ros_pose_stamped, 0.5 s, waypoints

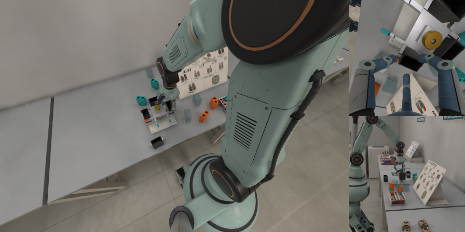R 385 44 137, 3 1 -100, 100 -2 3, 54, tips 0 -34 146, 31 18 147, -31 17 147. Base. Camera 32 182 665, 45 -21 -87, -42 -91 0
pose: {position: {x: 0.3854, y: 0.0442, z: 0.1372}, orientation: {x: 0.713, y: 0.701, z: 0.014, w: 0.009}}
gripper: {position: 0.0541}
thumb: {thumb_x: 0.0000, thumb_y: -0.0340, thumb_z: 0.1465}
index: {index_x: 0.0307, index_y: 0.0178, index_z: 0.1466}
middle: {middle_x: -0.0312, middle_y: 0.0175, middle_z: 0.1466}
base: {forward: 0.0000, left: 0.0000, turn_left: 0.000}

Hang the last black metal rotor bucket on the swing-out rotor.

pose: {position: {x: 0.3370, y: 0.0861, z: 0.1830}, orientation: {x: 0.488, y: 0.873, z: 0.008, w: 0.006}}
gripper: {position: 0.0551}
thumb: {thumb_x: 0.0000, thumb_y: -0.0349, thumb_z: 0.1462}
index: {index_x: 0.0307, index_y: 0.0176, index_z: 0.1458}
middle: {middle_x: -0.0310, middle_y: 0.0172, middle_z: 0.1467}
base: {forward: -0.0001, left: 0.0000, turn_left: 0.000}
